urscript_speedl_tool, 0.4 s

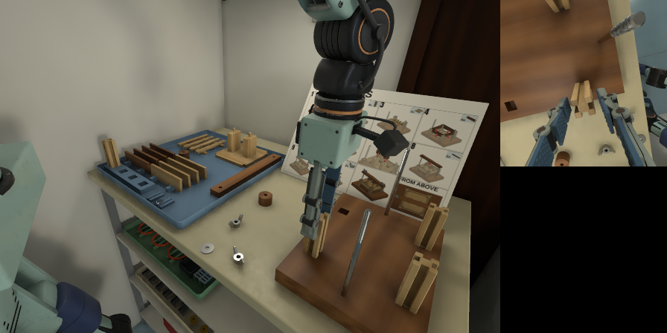R 120 272 337, 0 100 1, -63 1 -78, 44. Base. Camera 382, 1 46 89, 100 -2 0

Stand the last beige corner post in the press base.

speedl(in_tool([-0.005, 0.000, -0.055, 0.00, 0.00, 0.00]), a=5)
rq_move(173)
set_base([0.000, 0.000, 0.000])
